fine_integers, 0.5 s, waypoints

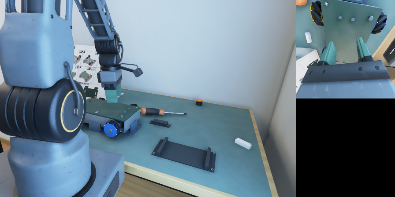R 402 25 123, 5 -6 -100, -98 -19 -4, 52. Base. Camera -190 -256 362, 91 23 -35, 26 -97 3
40166,2491,12347,24154,-19890,1240,5203,0,0,0

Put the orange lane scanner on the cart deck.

53627,-11205,12243,27436,-12681,4517,5203,19,0,1
